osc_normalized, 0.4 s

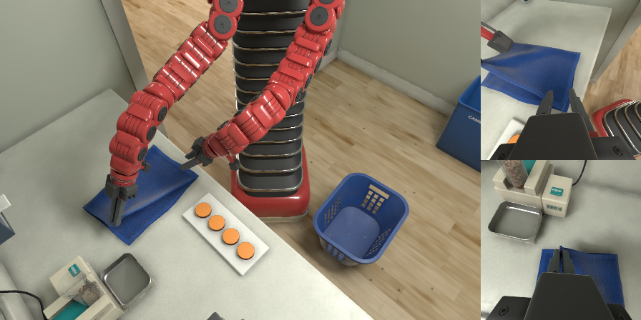R 693 -477 983, 45 -34 -83, -60 -80 0, 5. L 507 -291 998, -20 -65 -73, -96 30 0, 30. Camera 1107 -83 1846, -58 -4 -81, -1 100 -5

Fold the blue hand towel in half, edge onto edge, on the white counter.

[0.005, 0.008, 0.040, 0.000, 0.000, 0.000, 1.00, 0.000, 0.000, 0.000, 0.000, 0.000, 0.000, 0.24]
